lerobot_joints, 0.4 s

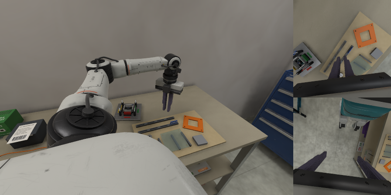R joints 125 30 -89 101 -56 102 -106, 371 -104 1206, 0 0 -100, 0 100 0, 128. L joints 70 86 -68 89 -91 92 44, 390 554 973, 0 0 -100, 65 -76 0, 14. Torso joints 405. Base. Head 70 33. Camera 101 84 1394, 29 79 -54, 94 -34 0
{"right_j1.pos": 125.4, "right_j2.pos": 30.2, "right_j3.pos": -88.9, "right_j4.pos": 100.6, "right_j5.pos": -56.0, "right_j6.pos": 102.0, "right_j7.pos": -105.6, "right_grip.pos": 100, "left_j1.pos": 69.8, "left_j2.pos": 86.1, "left_j3.pos": -68.0, "left_j4.pos": 89.3, "left_j5.pos": -91.5, "left_j6.pos": 91.8, "left_j7.pos": 43.8, "left_grip.pos": 11, "t1.pos": 404.7, "forward.pos": 0.0, "left.pos": 0.0, "turn_left.pos": 0.0, "pan.pos": 69.9, "tilt.pos": 32.9}

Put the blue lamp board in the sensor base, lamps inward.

{"right_j1.pos": 125.4, "right_j2.pos": 30.2, "right_j3.pos": -88.9, "right_j4.pos": 100.5, "right_j5.pos": -56.0, "right_j6.pos": 102.0, "right_j7.pos": -105.6, "right_grip.pos": 100, "left_j1.pos": 69.0, "left_j2.pos": 80.9, "left_j3.pos": -68.0, "left_j4.pos": 86.9, "left_j5.pos": -93.4, "left_j6.pos": 91.2, "left_j7.pos": 29.2, "left_grip.pos": 11, "t1.pos": 404.7, "forward.pos": 0.0, "left.pos": 0.0, "turn_left.pos": 0.0, "pan.pos": 69.9, "tilt.pos": 32.9}
